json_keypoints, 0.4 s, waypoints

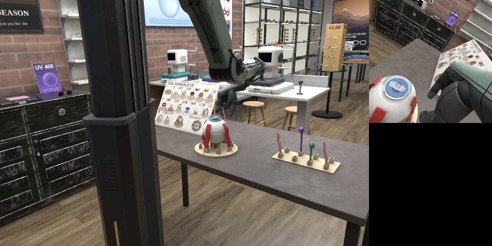R 143 581 970, -8 -10 -99, -85 53 2, 18, tips 20 29 149, 21 81 150, 8 53 84, -13 49 75. Base. Camera 225 -720 1314, -21 93 -29, 98 21 -4
{"arm": {"points": [152.9, 592.8, 1089.0, 159.1, 570.8, 969.7, 126.8, 591.0, 970.4], "thumb": [19.8, 29.4, 148.5], "index": [20.5, 80.6, 150.3], "middle": [8.3, 52.6, 84.2], "ring": [-13.4, 49.5, 74.8]}, "base": [0.0, 0.0, 0.000]}

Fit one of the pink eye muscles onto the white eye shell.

{"arm": {"points": [181.7, 576.0, 1101.5, 181.7, 554.6, 982.0, 156.8, 581.7, 982.8], "thumb": [19.8, 31.4, 148.6], "index": [20.4, 81.1, 150.2], "middle": [8.3, 52.5, 88.1], "ring": [-13.4, 48.5, 79.0]}, "base": [0.1, 0.0, 0.000]}
